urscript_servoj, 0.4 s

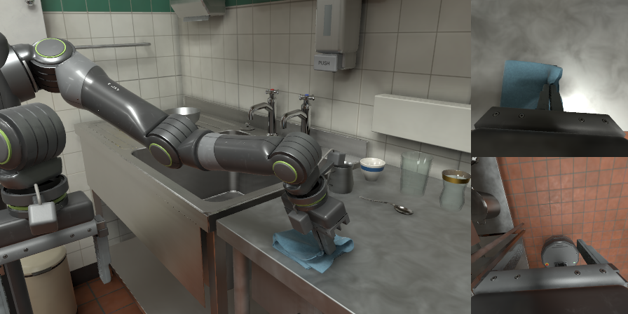R joints 65 -23 54 -3 -115 32, 593 94 992, 0 0 -100, 0 -100 0, 110. L joints 54 32 40 1 -91 74, 668 537 921, 3 40 -91, 100 -5 1, 3. Torso joints 734. Camera 1058 48 1307, -77 55 -32, 59 80 -3
servoj([1.1409, -0.3965, 0.9386, -0.0523, -2.0147, 0.5586]) # right
rq_move(0) # right
servoj([0.9419, 0.5607, 0.6942, 0.0253, -1.5864, 1.2865]) # left
rq_move(249) # left
set_torso([0.734])

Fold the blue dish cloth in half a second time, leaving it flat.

servoj([1.1425, -0.3967, 0.9355, -0.0516, -2.0134, 0.5594]) # right
servoj([0.9100, 0.5642, 0.7407, 0.0354, -1.6056, 1.2956]) # left
rq_move(200) # left
